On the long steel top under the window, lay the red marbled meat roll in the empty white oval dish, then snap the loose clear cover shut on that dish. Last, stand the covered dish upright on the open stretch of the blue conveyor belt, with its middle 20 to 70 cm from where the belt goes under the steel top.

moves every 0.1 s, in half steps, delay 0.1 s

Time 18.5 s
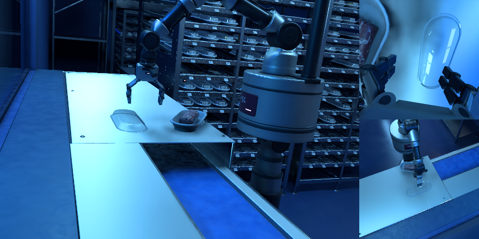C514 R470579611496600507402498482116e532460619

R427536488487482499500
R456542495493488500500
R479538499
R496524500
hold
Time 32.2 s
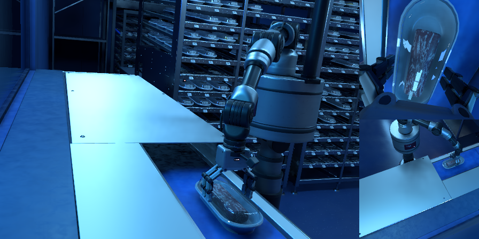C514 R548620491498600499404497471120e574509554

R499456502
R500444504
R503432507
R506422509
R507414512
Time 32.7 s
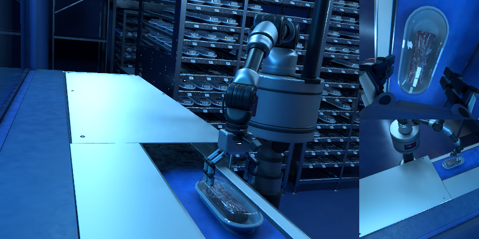C514 R548606492497600499404497471120e574495553

R506414513
R503422509
R503440507
R502464504
hold
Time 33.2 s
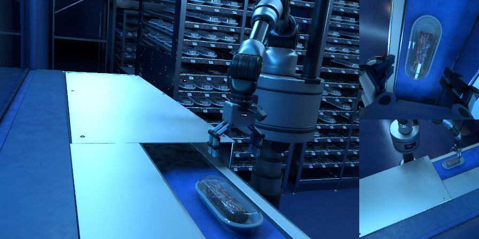C514 R549587495497600499404497471120e575475556

R500498500
hold
hold
hold
hold
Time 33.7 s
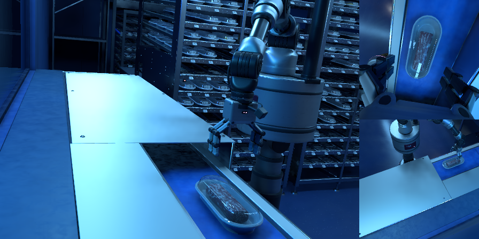C514 R549586495498600499404497471120e575473556

hold
hold
hold
hold
hold
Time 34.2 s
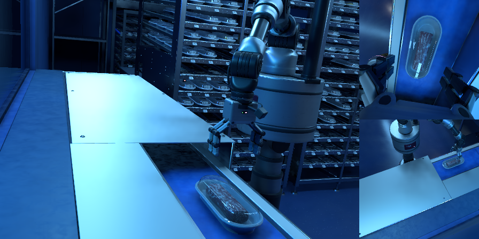C514 R549587495498600499404497471120e575473556

done
